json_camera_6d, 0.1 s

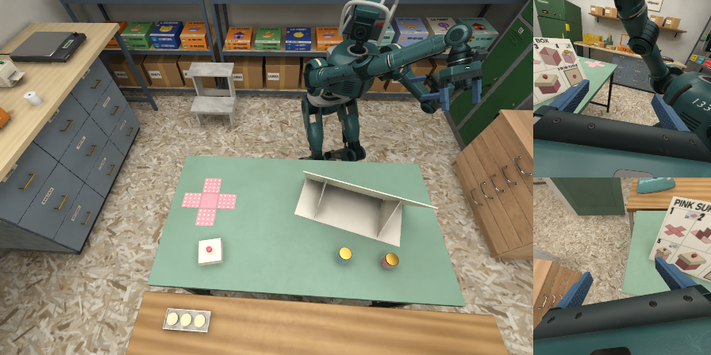R 645 -246 805, 22 95 23, -96 25 -13, 110. L 641 -379 1033, -99 14 3, -9 -80 59, 110. Base. Camera 1805, -3 -54 -84
{"right": {"position": [0.645, -0.246, 0.805], "rotation": [0.184, 0.188, -0.965, -0.959, 0.250, -0.134], "gripper": 0.110}, "left": {"position": [0.641, -0.379, 1.033], "rotation": [-0.107, -0.581, -0.807, -0.093, -0.802, 0.590], "gripper": 0.110}, "base": [0.000, 0.000, 0.000]}

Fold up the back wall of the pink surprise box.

{"right": {"position": [0.645, -0.246, 0.805], "rotation": [0.183, 0.188, -0.965, -0.959, 0.251, -0.133], "gripper": 0.110}, "left": {"position": [0.633, -0.374, 1.028], "rotation": [-0.143, -0.573, -0.807, -0.065, -0.808, 0.585], "gripper": 0.110}, "base": [0.000, 0.000, 0.000]}
